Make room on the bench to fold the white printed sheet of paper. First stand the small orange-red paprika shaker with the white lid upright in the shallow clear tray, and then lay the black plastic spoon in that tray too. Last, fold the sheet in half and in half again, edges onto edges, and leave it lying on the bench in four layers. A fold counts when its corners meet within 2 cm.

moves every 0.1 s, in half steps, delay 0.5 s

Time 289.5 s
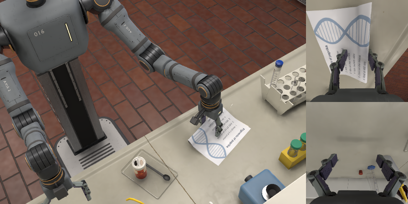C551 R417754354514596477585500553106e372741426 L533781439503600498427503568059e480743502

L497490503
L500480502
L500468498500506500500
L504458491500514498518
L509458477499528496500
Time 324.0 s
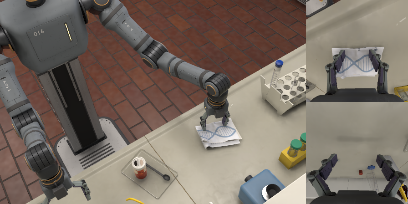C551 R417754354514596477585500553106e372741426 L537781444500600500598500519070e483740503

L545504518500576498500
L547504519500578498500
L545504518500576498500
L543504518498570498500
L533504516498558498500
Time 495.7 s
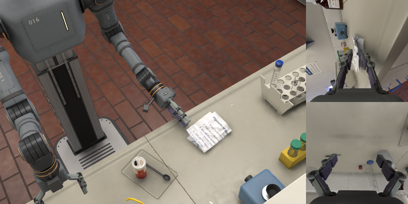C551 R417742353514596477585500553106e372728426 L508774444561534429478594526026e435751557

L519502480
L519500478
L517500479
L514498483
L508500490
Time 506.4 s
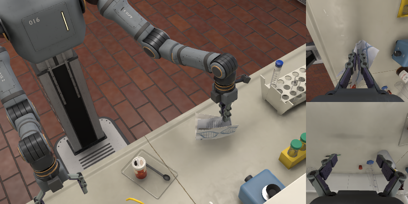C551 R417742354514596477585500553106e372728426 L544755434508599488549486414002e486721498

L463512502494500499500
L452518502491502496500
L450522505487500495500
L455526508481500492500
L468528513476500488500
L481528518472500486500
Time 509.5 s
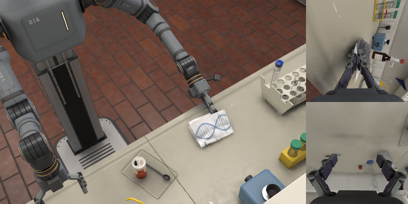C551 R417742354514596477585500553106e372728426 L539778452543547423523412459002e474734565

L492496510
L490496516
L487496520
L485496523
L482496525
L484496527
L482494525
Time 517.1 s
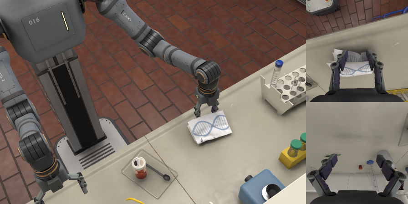C551 R417742354514596477585500553106e372728426 L530777454500600500594500534055e480737516

hold
hold
hold
hold
hold
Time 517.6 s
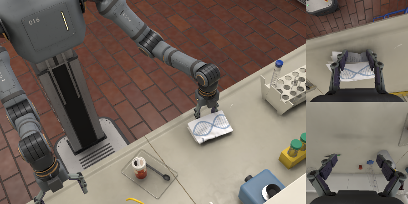C551 R417742354514596477585500553106e372728426 L530779454500600501594500534055e479737516

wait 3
L500500502
L500502502
L498504502
L498504502
hold
L498502502
L498504502
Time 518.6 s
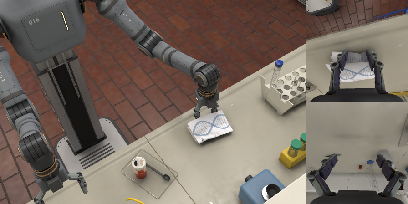C551 R417742354514596477585500553106e372728426 L530779454500600500594500534055e479737516

hold
L498498502
hold
hold
hold
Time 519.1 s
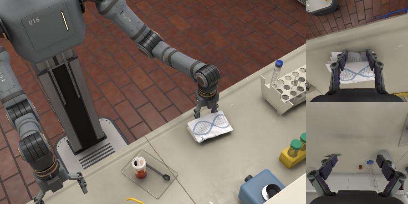C551 R417742354514596477585500553106e372728426 L530780454500600500594500534055e479737516

hold
hold
L496498501498500500504
L494498501
hold
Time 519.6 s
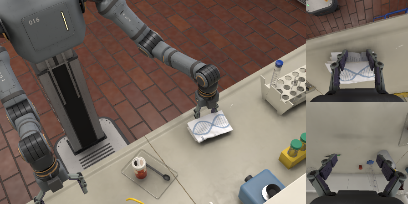C551 R417742354514596477585500553106e372728426 L530780454500600500594500534055e479737516

L496498501500498500507
L496498499
L496500499
hold
L496498501500500500503
L494498501
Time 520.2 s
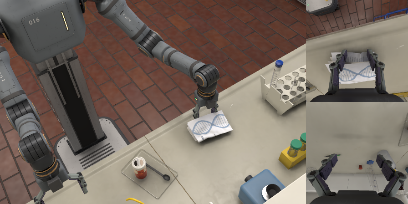C551 R417742354514596477585500553106e372728426 L529781454500600500594500534060e478738517

hold
hold
hold
hold
hold
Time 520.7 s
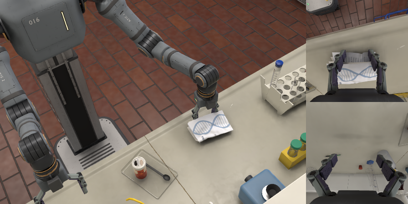C551 R417742354514596477585500553106e372728426 L529781454500600500594500535065e478738517

hold
L498494502
L498488502498500500490
L497478503496500499490
L496470507494500499492
L495464511489500495490
L495460513483500494500
L495464513481500494500
L495470511485500495500
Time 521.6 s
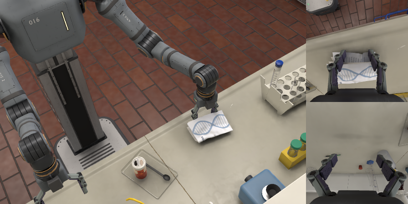C551 R417742354514596477585500553106e372728426 L529780454500600500594500535065e478738517

L496482507490500498500
L497488503
hold
hold
L498498502500500500503
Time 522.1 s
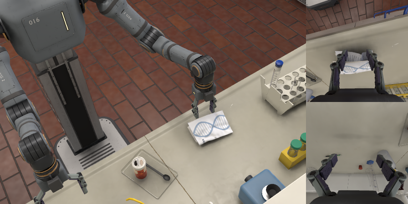C551 R417742354514596477585500553106e372728426 L528774456504600491594500535055e480738525

hold
hold
hold
hold
L498496502493494503460
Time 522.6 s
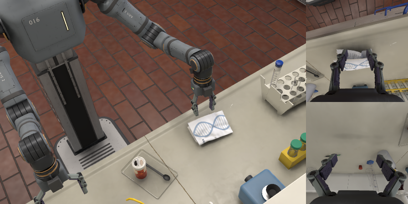C551 R417742353514596477585500553106e372728426 L528771456504599487594500535055e481737529

L497494503487484505460
L494492507477468513460
L492492508467454519500
L492490510460446522463
L492490508458442523500
L492488508458444523500
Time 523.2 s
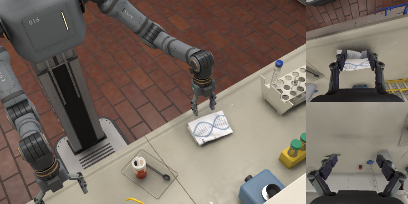C551 R417742353514596477585500553106e372728426 L528771456504599485593502536058e482737531

L492490508458444523500
L492492508457442525500
L492494508455440525500
L490500506455442525500
L488504506455444525500
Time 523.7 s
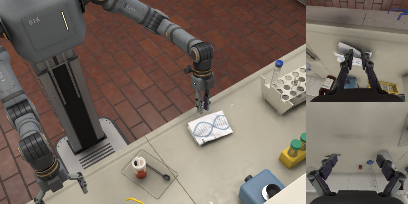C551 R417742354514596477585500553106e372728426 L527770458501594465577521560016e486731547

L489510504455444525500
L488512506453442524500
L487514505454444522500
L484512507454446522500
L485512505456450523500
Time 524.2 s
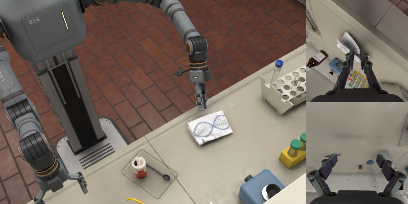C551 R417742354514596477585500553106e372728426 L526770459507580440542553574016e491713568

L487510503459454519500
L492514498462466512500
L497518495469478503500
L501518494478488497500
L501514494484494496500
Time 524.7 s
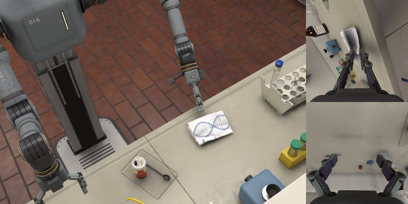C551 R417742354514596477585500553106e372728426 L525773459524559423502579562016e489706575

hold
L498502500
hold
hold
hold
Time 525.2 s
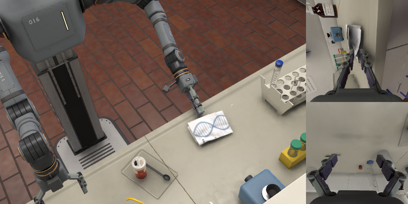C551 R417742354514596477585500553106e372728426 L524777459538541417483591537016e474725577

hold
L499492504504500501500
L499486506510502502497
L501478506520510502500
L502474509526520502500
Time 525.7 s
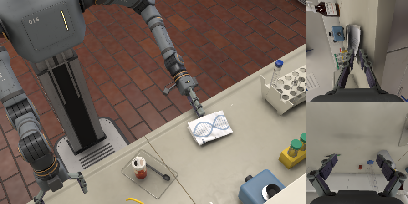C551 R417741354514596477585500553106e372728426 L524778458540538416483593534015e470729575

L505476507529530498500
L505480507526536494500
L507484506522538493500
L509482504523542491500
L511482505525548489500
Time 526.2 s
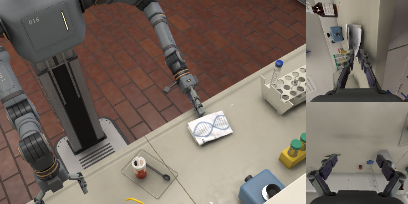C551 R417742354514596477585500553106e372728426 L525776458537544418483590540013e474725576

L512478503525556487500
L511478505527560488500
L511478505527564488500
L513480505532566487500
L514486503532568485500
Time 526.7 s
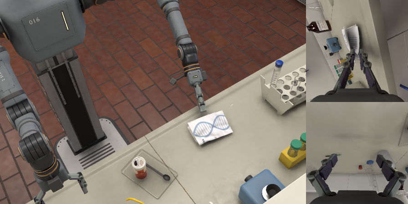C551 R417742354514596477585500553106e372728426 L527774459518558421500581559012e488709574

L511492498532568485500
L510500494532566485500
L508504490532568485500
L509506488535568483500
L508506490532566485500
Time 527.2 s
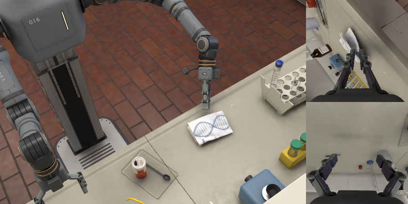C551 R417742354514596477585500553106e372728426 L531770460490573433536566566012e491713567

L508508490529558488500
L506514493524544493500
L504520493521530499500
L501524496516516504500
L498526498509508504500
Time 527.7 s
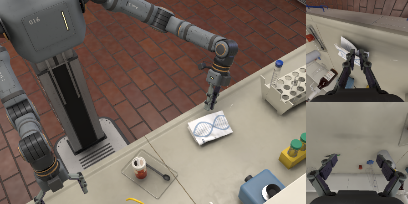C551 R417742354514596477585501553106e372728426 L534770458472588461572546551012e491727540

L498524500505502503500
L498520500
L498514502
L498510502
L498504502
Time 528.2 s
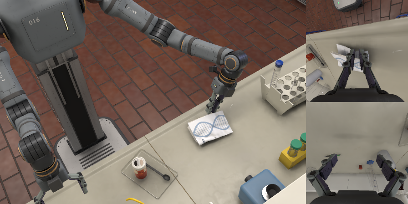C551 R417742354514596477585500553106e372728426 L536774457465592482585539536012e491726518

hold
hold
hold
L496500501
L496504501501500496503
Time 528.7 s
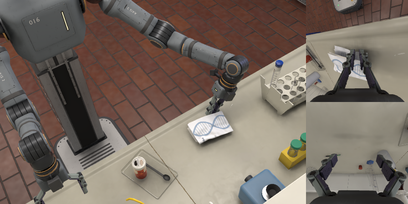C551 R417742354514596477585500553106e372728426 L536778456464592484584539536012e491725515

L494506501505500489503
L494506501509500477504
L490504500516500465500
L488504497520500457500
L488506497520500457500
L490506500517500461500
L492506500512500472500
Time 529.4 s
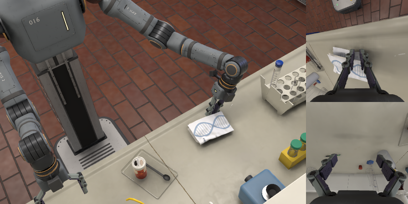C551 R417742354514596477585500553106e372728426 L536779456467593485586536537015e489727516

L496506501508500483500
hold
hold
hold
L498500502
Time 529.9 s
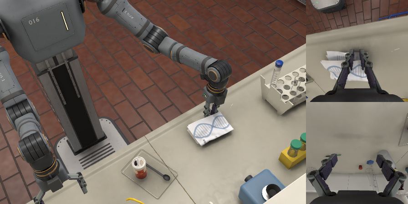C551 R417742354514596477585500553106e372728426 L534780456492600496592508539017e483734517

L499494504
L503490505
L507488506
L507492506500500498500
L505500505
L503506505
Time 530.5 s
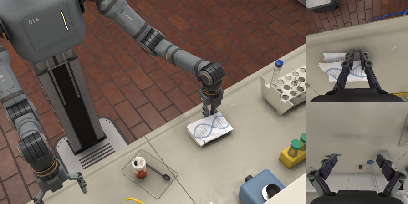C551 R417742354514596477585500553106e372728426 L534780456500600499592500540017e481736517

L502510502500500498500
L500508502
L498506502500500498500
hold
hold
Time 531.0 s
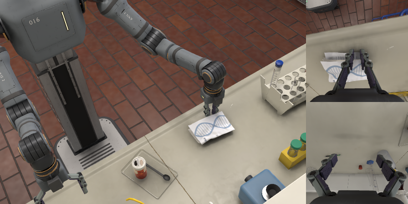C551 R417742354514596477585500553106e372728426 L535779456500600500592500540017e482735517

hold
hold
L497498503
L497492503500500500540
L491482504498500502540
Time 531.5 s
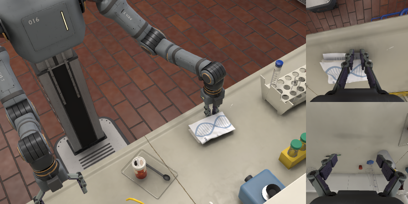C551 R417742354514596477585500553106e372728426 L536780456501600500592499539017e481735517

L485470503492500500540
L469462499485500495540
L456462496479500491540
L454466496477500491537
L460474497481500494500
L474484498486500497500
L484492498
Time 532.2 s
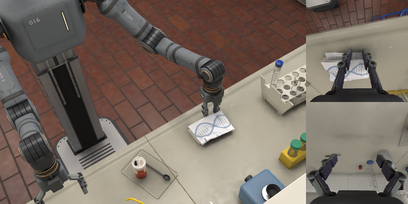C551 R417742353514596477585500553106e372728426 L535777457501600497592500539038e482735519

hold
hold
L498496502
hold
hold
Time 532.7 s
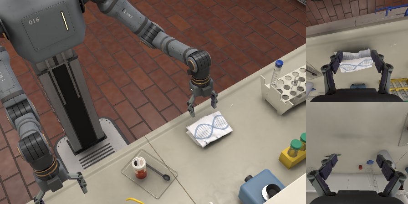C551 R417742354514596477585500553106e372728426 L527772456507599484592500540081e480738530

L502496498500486500475
L507494495502470502500
L512492490503450507500
L517490489504436509500
L519490488506428512500
L519490488506426512500
L519488488504426511500
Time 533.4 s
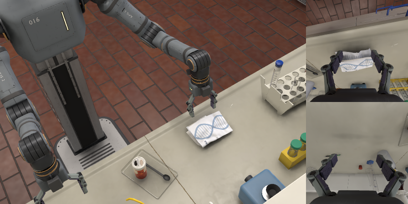C551 R417742354514596477585500553106e372728426 L527772455507598484590501543081e480738530

L520488486504424511500
L520488486504422511500
L520488486506422512500
L520488486506422510500
L519488488506422510500
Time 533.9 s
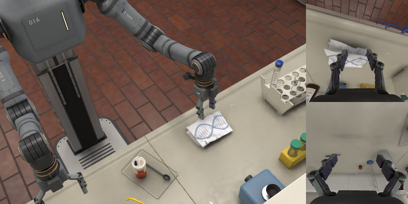C551 R417742354514596477585500553106e372728426 L531770453506599490565504576056e481737522

L520488486504422509500
L522490486504422509500
L526498485503430507500
L529510482503442503500
L533526479503456497500
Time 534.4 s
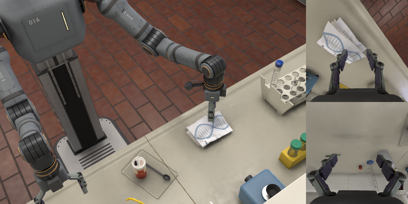C551 R417742354514596477585500553106e372728426 L535768450501600496514504599056e483732512

L534536477504466493500
L526542483502478492500
L514544491501490494500
L502542498
L498536502
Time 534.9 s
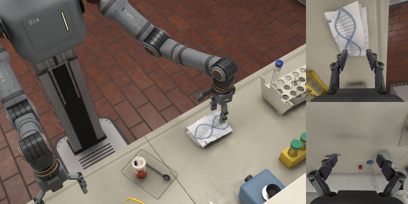C551 R417742354514596477585500553106e372728426 L541768447496600499461500592056e486725504

L497526503
L498518502
L498512502
L498504502
L498492502500500500497
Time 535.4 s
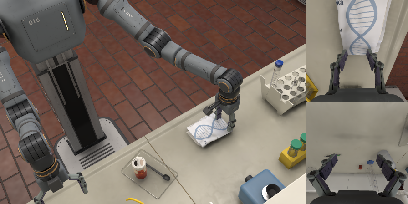C551 R417742354514596477585500553106e372728426 L546777443499600500447499585056e486721498

L497478503500500500508
L494464501
L488456499500500500490
L474462490500500500510
L461476483
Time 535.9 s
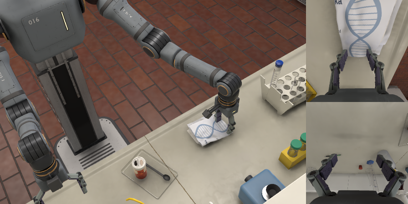C551 R417742354514596477585500553106e372728426 L546780443500600500447500585056e486721498

L463498481
L474514486
L487528493
L494534499
L496532501
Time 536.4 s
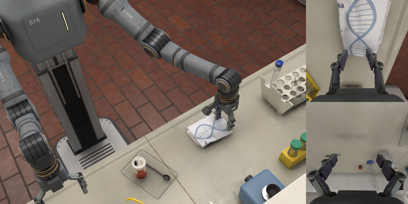C551 R417742354514596477585500553106e372728426 L545774442500600500447500585055e485722499

L496524501
L496514501500500500490
hold
L498494502
L497482503
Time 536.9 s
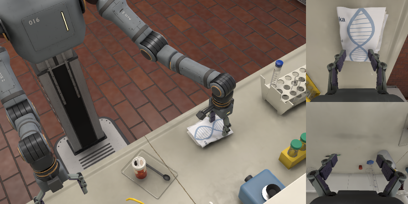C551 R417742353514596477585500553106e372728426 L540778439500600500447500585065e483724497

L497470503
L496460501
L483458494
L472462488
L463474481
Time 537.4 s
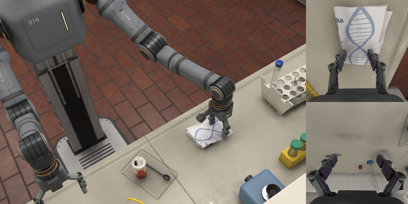C551 R417742354514596477585500553106e372728426 L540780439500600500447500585058e482724497

L465482482
L476490488
hold
hold
hold
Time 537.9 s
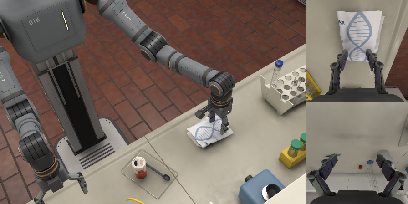C551 R417742354514596477585500553106e372728426 L538774438500600500447500585055e482725497

L498504498500504500500
L498512491500506500500
L498526491500506500500
L497534493
L498536500498502498500
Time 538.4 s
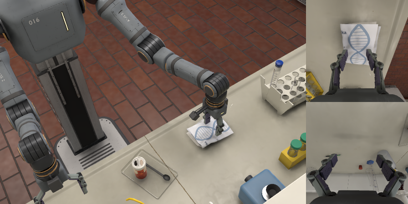C551 R417742354514596477585500553106e372728426 L534772436500600500447500585055e480726496

L498532502
L498524502
L498518502500500500500
hold
L497504503
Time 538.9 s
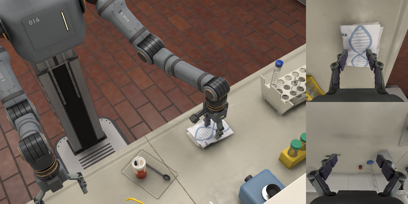C551 R417742354514596477585500553106e372728426 L534776434500600501449499586055e480725494

L497492503
L497478503
L493464503
L488456499
L474462490
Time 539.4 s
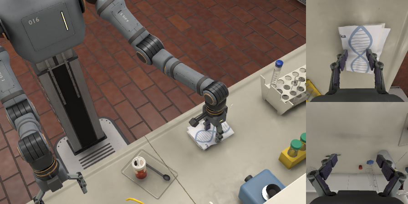C551 R417741354514596477585500553106e372728426 L534780434501600500450500586055e479725494

L461476483
L463498481
L474518488
L487530493
L494536499
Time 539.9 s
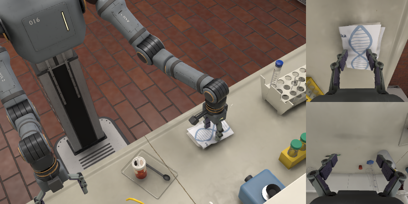C551 R417742353514596477585500553106e372728426 L534776434500600500450500586055e479726495

L498530502
L499522504
L497514503
L497508503
L497496503
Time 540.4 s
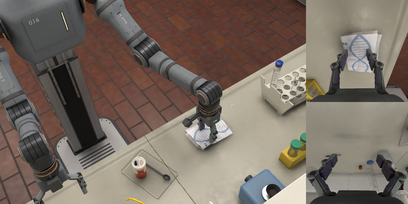C551 R417742353514596477585500553106e372728426 L528776431500600500450500586055e476727493

L497484503
L497470503
L496460501
L485456495
L472460488
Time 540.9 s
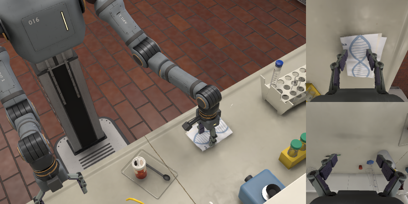C551 R417742354514596477585500553106e372728426 L528780430501600500450500586055e476728493

L465470484
L466480486
L476488490
L487494495
hold
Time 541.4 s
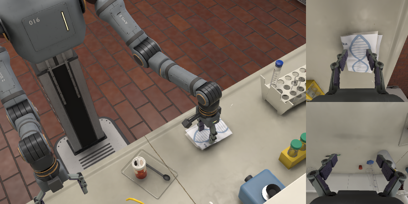C551 R417742354514596477585500553106e372728426 L527774430500600500450500586055e475728493

hold
hold
L494500499
L491506494500498500503
L488514491
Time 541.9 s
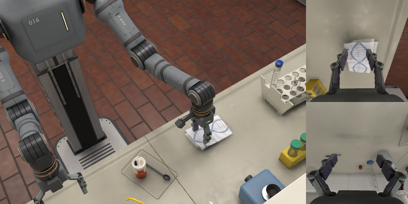C551 R417742353514596477585500553106e372728426 L522771427501600500450500586055e473728491

L488520491500496500500
L491526494
L495528497
L498528500
L498526502
L498520502
